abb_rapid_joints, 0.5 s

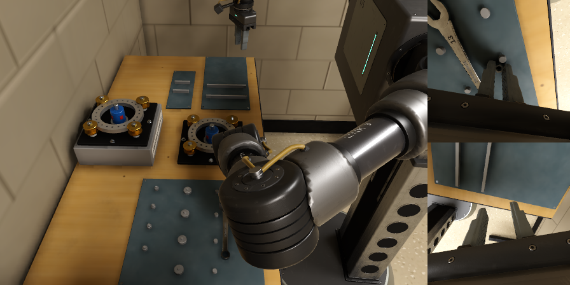R joints 116 59 -121 127 -76 6 -54, 409 -383 159, 0 0 -100, 50 -87 0, 36. L joints 89 45 -119 128 -66 -18 50, 372 296 13, 0 0 -100, -87 49 0, 12. Torso joints 734. Base. Camera 399 752 727, 7 -73 -68, -100 -10 0
T_ROB_R: MoveAbsJ [116.5,58.6,-120.6,126.8,-75.7,6.4,-54.5], vmax, fine, tool0;
T_ROB_R: g_MoveTo 35.5;
T_ROB_L: MoveAbsJ [89.1,45.1,-119.2,128.1,-66.1,-18.4,49.9], vmax, fine, tool0;
T_ROB_L: g_MoveTo 12.3;
Set_torso [734.4];
Set_base [0.0,0.0,0.0];

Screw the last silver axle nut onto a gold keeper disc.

T_ROB_L: MoveAbsJ [92.4,45.1,-117.9,130.9,-68.5,-15.5,61.1], vmax, fine, tool0;
T_ROB_L: g_MoveTo 0.3;
